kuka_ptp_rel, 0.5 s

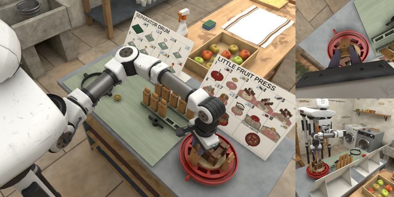R joints -10 100 83 105 79 94 104, 592 -335 176, 0 -1 -100, 34 94 0, 29. Torso joints 682. Base. Camera 157 -489 931, 48 45 -75, 70 -71 2

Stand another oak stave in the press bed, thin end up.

PTP_REL {A1 -0.01, A2 -0.78, A3 1.04, A4 0.44, A5 1.01, A6 -0.85, A7 -0.20}
GRIP(0.0)
